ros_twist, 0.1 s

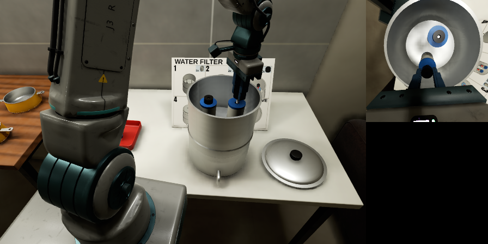R 461 -231 297, 1 0 -100, 87 50 1, 28. Base. Camera -96 -194 679, 71 18 -68, 21 -98 -4

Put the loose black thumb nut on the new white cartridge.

twist: {linear: {x: 0.011, y: -0.005, z: -0.020}, angular: {x: 0.03, y: 0.08, z: 0.00}}
gripper: {position: 0.021}
cmd_vel: {linear: {x: 0.000, y: 0.000}, angular: {z: 0.00}}
